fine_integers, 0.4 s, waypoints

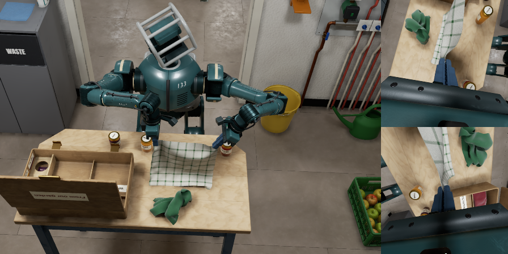R 454 -31 230, 7 7 -100, 100 -1 7, 2. L 457 211 230, 7 -53 -84, -100 -4 -6, 2. Base. Camera 1549 97 1586, -66 1 -75, -3 100 3
45434,-3063,23044,-22203,-22128,-1532,177,45652,21136,23028,19475,-19093,6240,172,0,0,0

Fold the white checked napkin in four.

42162,-3112,20776,-22333,-22269,-1955,84,42286,21194,20653,19724,-19133,6568,51,1,2,0
